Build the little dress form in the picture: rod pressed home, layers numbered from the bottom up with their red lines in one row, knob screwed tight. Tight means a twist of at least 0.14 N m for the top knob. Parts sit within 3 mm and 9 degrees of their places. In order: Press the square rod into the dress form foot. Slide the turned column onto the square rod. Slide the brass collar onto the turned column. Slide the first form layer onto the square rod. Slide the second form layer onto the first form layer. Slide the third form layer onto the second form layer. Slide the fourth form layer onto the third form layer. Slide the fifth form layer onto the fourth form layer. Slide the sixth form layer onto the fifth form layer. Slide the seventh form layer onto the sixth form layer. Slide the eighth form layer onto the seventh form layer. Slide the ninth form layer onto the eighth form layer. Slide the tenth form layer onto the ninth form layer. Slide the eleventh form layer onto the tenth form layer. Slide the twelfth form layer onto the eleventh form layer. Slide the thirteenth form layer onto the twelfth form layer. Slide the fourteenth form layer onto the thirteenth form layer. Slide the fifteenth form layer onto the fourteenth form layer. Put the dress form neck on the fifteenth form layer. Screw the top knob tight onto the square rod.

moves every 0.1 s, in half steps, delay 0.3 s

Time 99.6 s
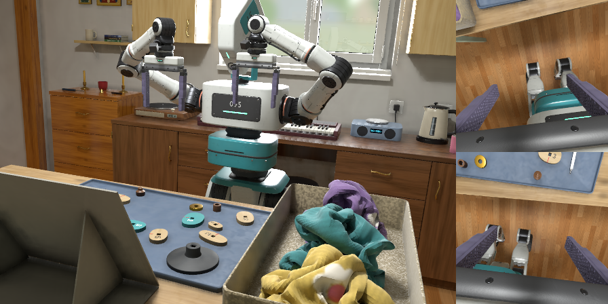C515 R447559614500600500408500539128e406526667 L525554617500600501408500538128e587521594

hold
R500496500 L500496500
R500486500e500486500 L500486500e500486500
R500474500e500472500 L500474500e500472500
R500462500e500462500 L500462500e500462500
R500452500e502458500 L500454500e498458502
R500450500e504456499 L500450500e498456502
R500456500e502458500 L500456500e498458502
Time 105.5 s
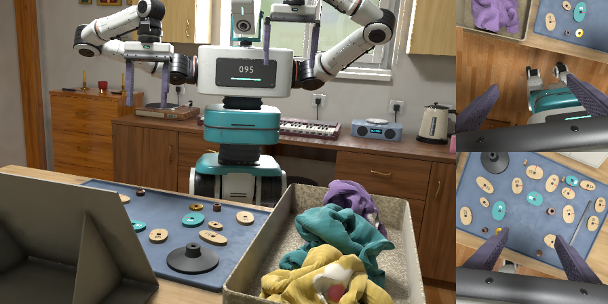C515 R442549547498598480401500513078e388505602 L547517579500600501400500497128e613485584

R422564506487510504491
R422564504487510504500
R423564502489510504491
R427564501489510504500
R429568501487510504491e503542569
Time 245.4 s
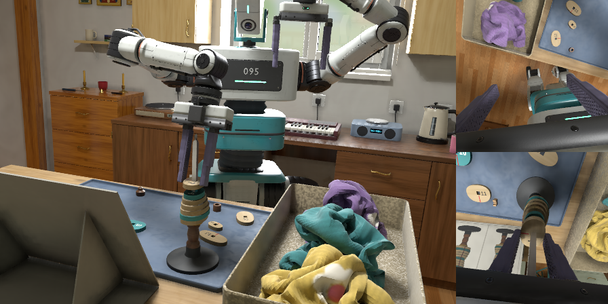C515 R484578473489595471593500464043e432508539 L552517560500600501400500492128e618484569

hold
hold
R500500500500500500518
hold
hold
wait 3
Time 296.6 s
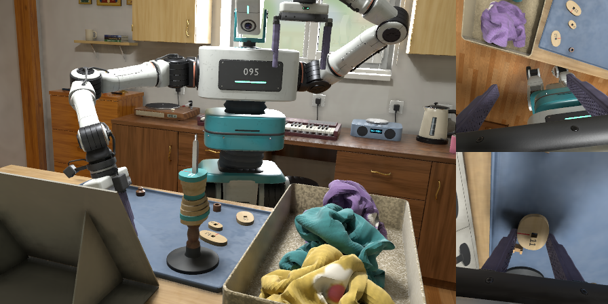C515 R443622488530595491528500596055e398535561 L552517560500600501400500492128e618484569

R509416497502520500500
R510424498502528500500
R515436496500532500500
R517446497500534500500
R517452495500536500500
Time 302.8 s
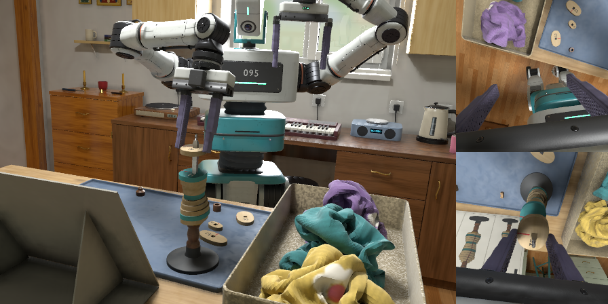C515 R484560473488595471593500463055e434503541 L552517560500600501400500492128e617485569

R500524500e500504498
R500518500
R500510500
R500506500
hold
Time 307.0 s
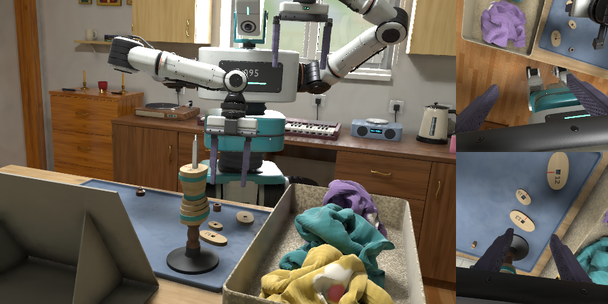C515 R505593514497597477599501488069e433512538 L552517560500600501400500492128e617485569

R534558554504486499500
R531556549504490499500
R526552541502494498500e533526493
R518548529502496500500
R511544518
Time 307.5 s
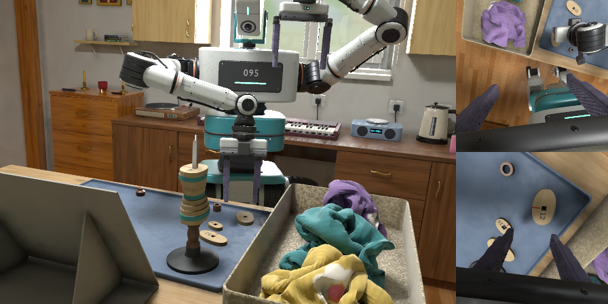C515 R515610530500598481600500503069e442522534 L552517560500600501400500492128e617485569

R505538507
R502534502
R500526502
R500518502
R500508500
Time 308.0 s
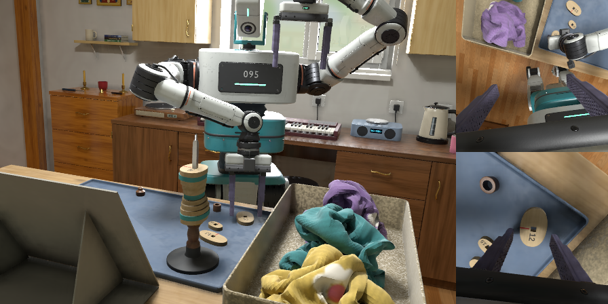C515 R518623535500598483600501505069e449529533 L552517560500600501400500492128e617485569

hold
R500500498500500500473
hold
hold
hold
hold
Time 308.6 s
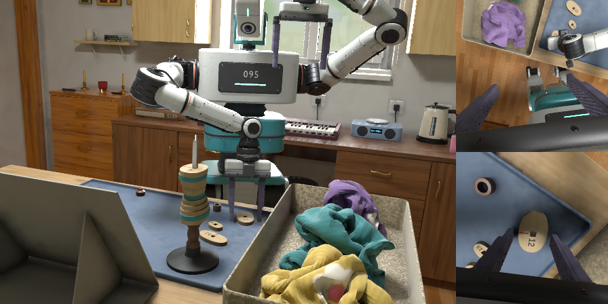C515 R518626535500599483600500505069e449532533 L552517560500600501400500492128e617485569

hold
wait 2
R500492502 Le501494506
R500482502
R498468500
R497456495
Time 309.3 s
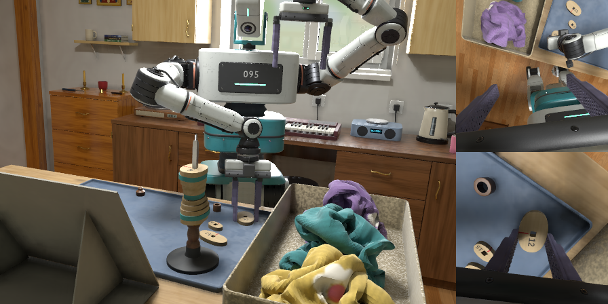C515 R518626535500599483600500505050e449532533 L552517560500600501400500492128e617485569

R496442489500502500500
R491430480500504500500
R483424467500508500500
R475422456500512500500
R472420449500512500500e468454513
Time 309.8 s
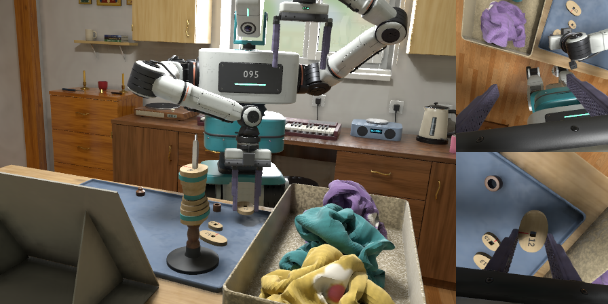C515 R518616534501598483600500504050e447526533 L552517560500600501400500492128e617485570

R472420447500514500500
R472420447500514502500
R472420447500514502500
R472418447500514500500
R472418447500514500500
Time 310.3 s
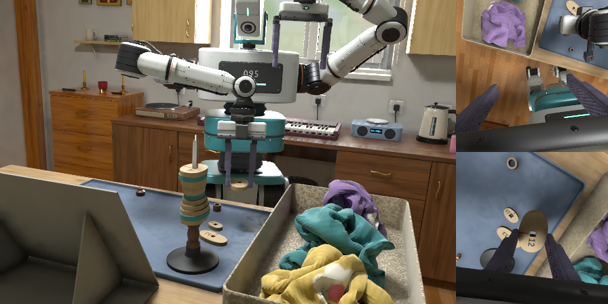C515 R511594523499598483600500494050e437514537 L552517560500600501400500492128e617484570

R472418445500514500500
R470418445500514500500
R470422445500514502500
R470426445498512502500
R470430443498512500500
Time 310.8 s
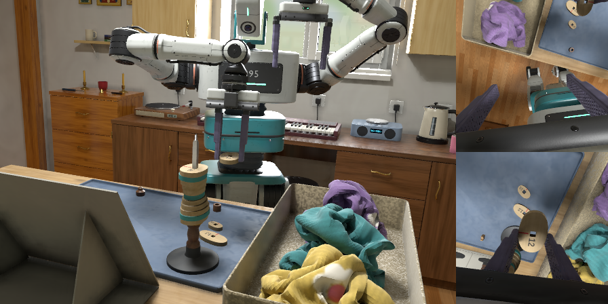C515 R503571508497599483598500481050e433506540 L552517560500600501400500492128e617485570

R469436440498512500500
R469444438500510502500
R468456434500510502500
R466474434498508502500
R464490436
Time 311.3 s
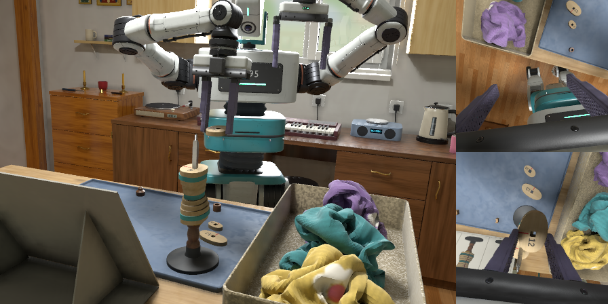C515 R495551492495599484595500469050e435499542 L552517560500600501400500492128e617484570

R468504444498504500500
R476512458
R486516475
R494514489
R499508496
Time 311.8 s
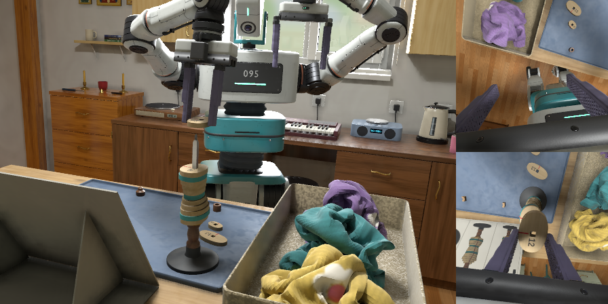C515 R486545475494599485593500463050e443499540 L552517560500600501400500492128e617484570

hold
hold
hold
R499500504
R499502508
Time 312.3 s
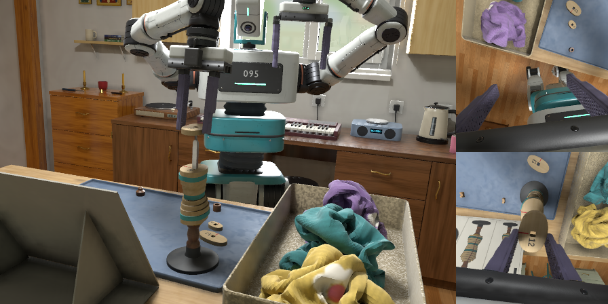C515 R484548472493599484593500463050e443500539 L552517560500600501400500492128e617484570

R501502508
R499506504
R500508502
R500510500
R500508500
R500508500
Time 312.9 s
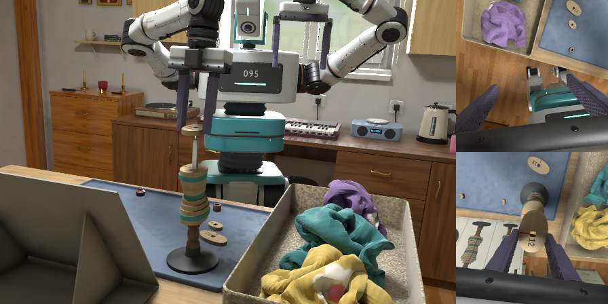C515 R484548473493598484593500463050e441500540 L552517560500600501400500492128e617485570

R500508500
R500508500
R500508500
R500508500
R500510498
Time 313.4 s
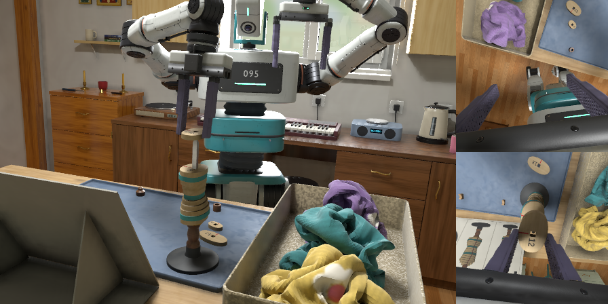C515 R484551473493599484593500463050e441501539 L552517560500600501400500492128e617485570

R500510498
R500508500
R500508500
R500508500
hold
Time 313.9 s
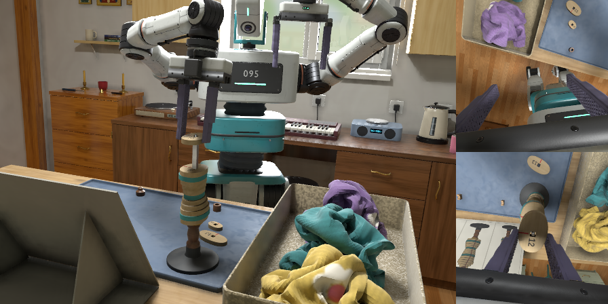C515 R484553473493599484593500463050e440503539 L552517560500600501400500492128e617485570

hold
hold
R500504500
R498508500
R498514498
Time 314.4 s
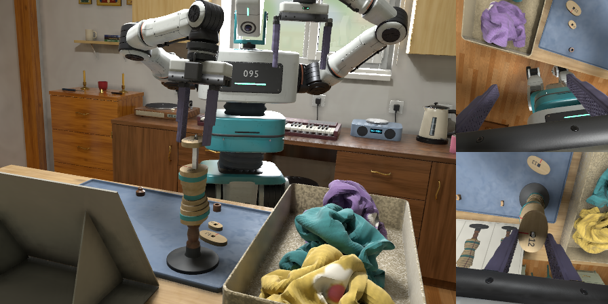C515 R484555473493599484593500463050e440503539 L552517560500600501400500492128e617484570

R500520498
R500528498
R500532500
R500532500
R500532498
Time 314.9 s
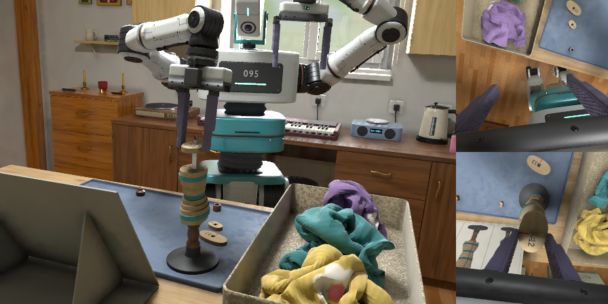C515 R484559473493599484593500463050e439505539 L552517560500600501400500492128e617484570

R500528500e496504501
R500522500
R500514500
R500508500
R500504500
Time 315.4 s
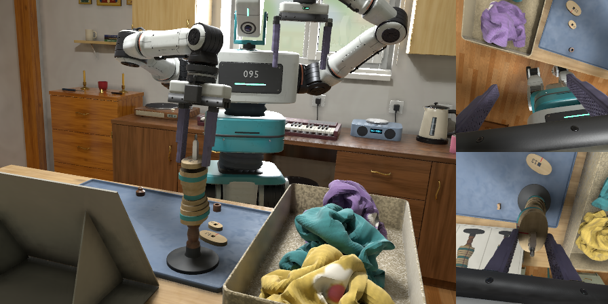C515 R484567473493599484593500463050e437508538 L552517560500600501400500492128e617485570

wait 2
R500500500500500500540
R500500500500500500540
R500500500500500500540
R500500500500500500540
R500500500500500500540
R500500500500500500528
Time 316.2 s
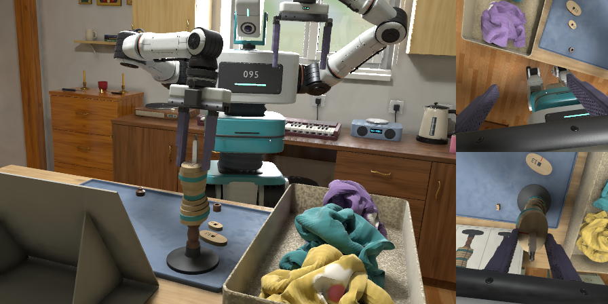C515 R484569473493599484593500463050e437508538 L552517560500600501400500492128e617485570

hold
hold
hold
R501498504
R504498513
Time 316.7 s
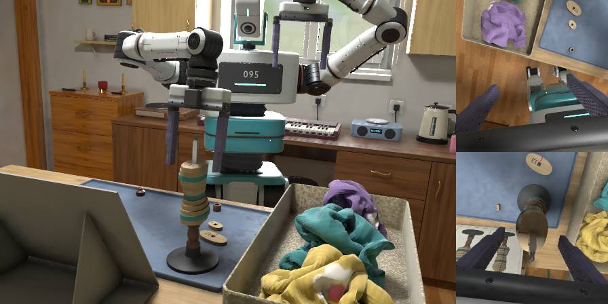C515 R484569473493599484593500463101e437508538 L552517560500600501400500492128e617485570

R508496524
R513494534
R517490545
R521490550
R519492546
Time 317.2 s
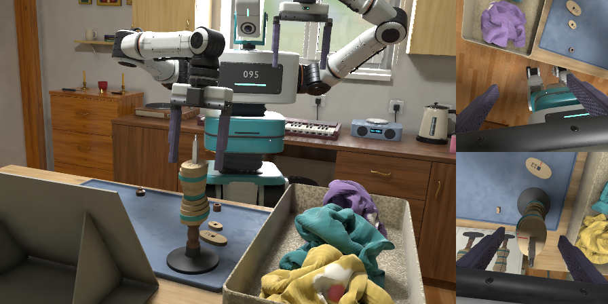C515 R485568477493598484593500463101e435508539 L552517560500600501400500492128e617485570

R514494539
R510496528
R507498517
R503500509
hold
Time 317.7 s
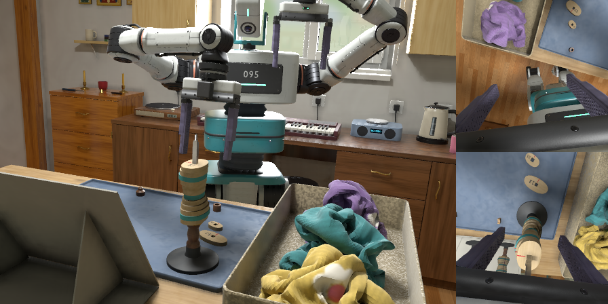C515 R490566488493598484593500462101e432505541 L552517560500600501400500492128e617485570

R500500500
hold
hold
R502506502498502500500
R501514504498504502500
R503528507495504503500
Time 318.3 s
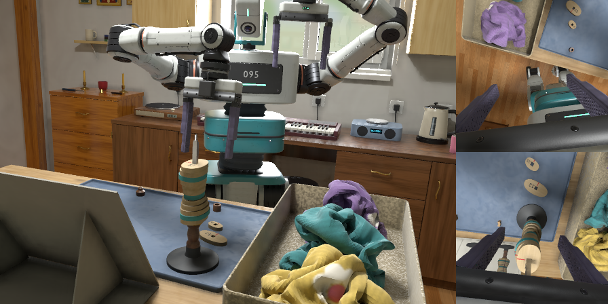C515 R491565490493599484593500463101e431505541 L552517560500600501400500492128e617485570

R505538509493508503500
R502550512491512503500
R502560514491512505500
R503572517489514506500
R505580517487518508500
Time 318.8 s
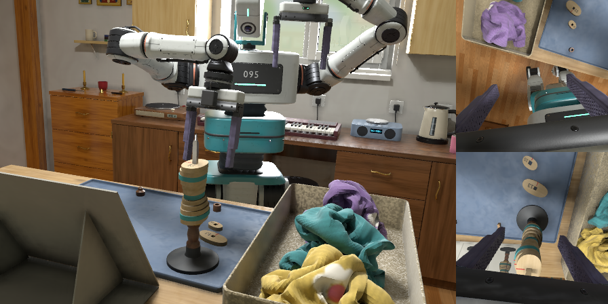C515 R491572492491598480590500457101e431506541 L552517560500600501400500492128e617485570

R505584517487520508500
R505586519489518508500
R505586521489516506500
R505582521489514506500e537532485
R505574519491512507500
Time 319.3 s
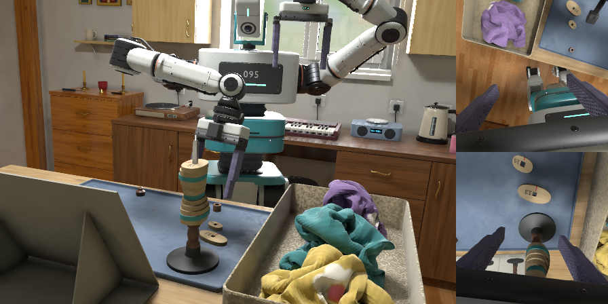C515 R492594496480594472582501443101e434513538 L552517560500600501400500492128e617485570

R505568517495508505500
R502560512498506502500
R501550508
R501542504
R502534500
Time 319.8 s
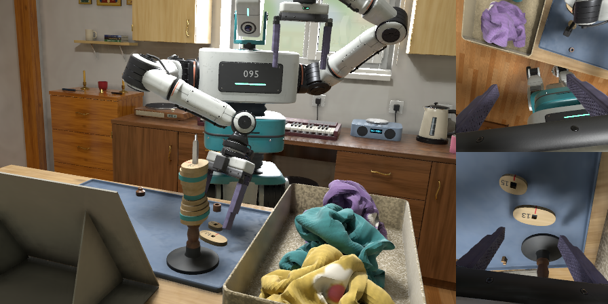C515 R494615501471590467576501434101e444523534 L552517560500600501400500492128e617485570

R502524498
R502516500
R500508500
hold
hold
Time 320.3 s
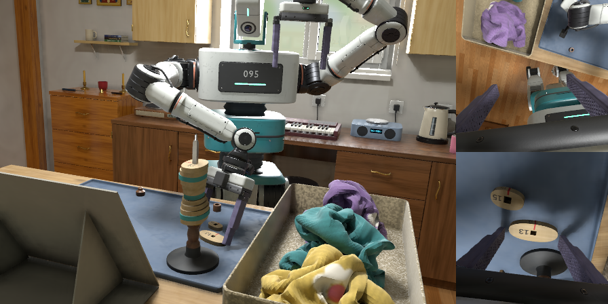C515 R494624502471590467575500434101e446530533 L552517560500600501400500492128e617485570

R500500500500500500479
hold
hold
hold
hold
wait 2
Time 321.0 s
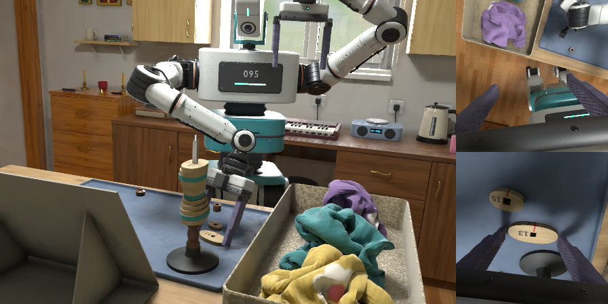C515 R494625502471590467575500434089e446530533 L552517560500600501400500492128e617485570

hold
R500494500
R500484502
R502470502
R504458503
R502444502500494502500e491460503
R500434502500486502500
R498428502500478500500
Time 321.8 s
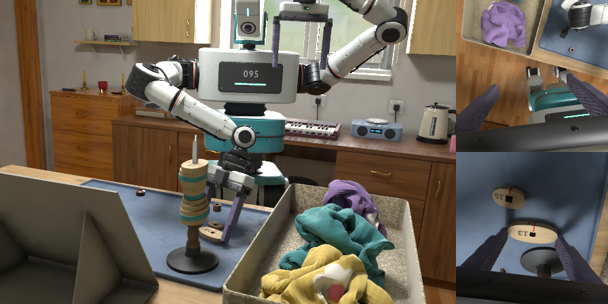C515 R494621502471590467575500434089e446528533 L552517560500600501400500492128e617485570

R497426504500472500500
R495430503500468500500
R495436503502466500500
R496440501502466500500
R496442501500466500500e458464524
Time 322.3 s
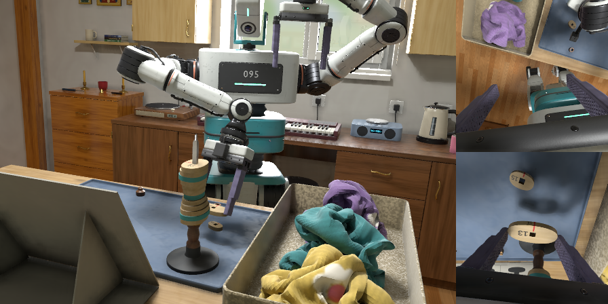C515 R494603503477590462585500447089e439517536 L552517560500600501400500492128e617485570

R496444501500464500500
R498446502500464500500
R496446499500466500500
R494446499500466500500
R496444499500464500500
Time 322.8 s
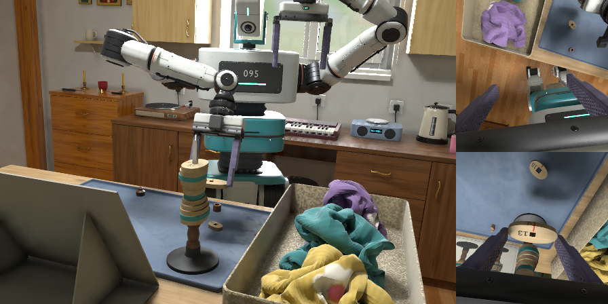C515 R493586504491590457598500478089e427507542 L552517560500600501400500492128e617484570

R496446499500464500500
R496450499500466500500
R497450495500466500500
R497452493500464500500
R497452491500464500500e478494523
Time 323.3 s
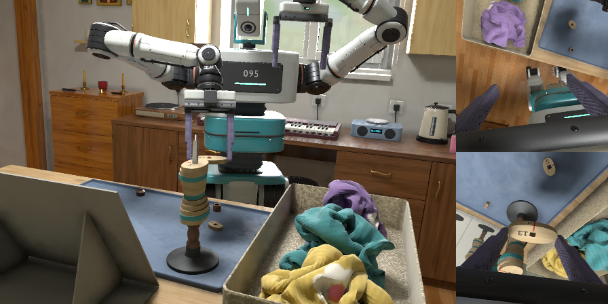C515 R492571504506590456599500512089e415504550 L552517560500600501400500492128e618484570

R497454491500466500500
R497456491500466500500
R498460488500464500500
R497464483500464500500
R495468477500466502500
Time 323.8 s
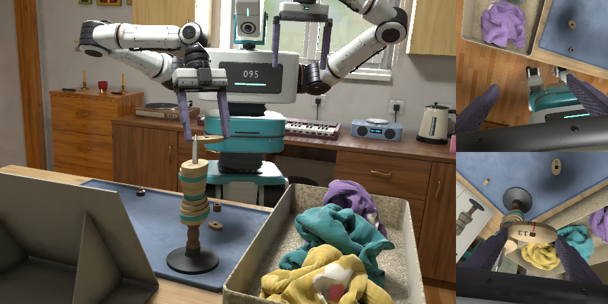C515 R491558502520590461590500544089e408503556 L552517560500600501400500492128e617485570

R496470473500466502500
R497474469500466500500
R497478465498466500500
R497482457498468500500
R494486448500470500500
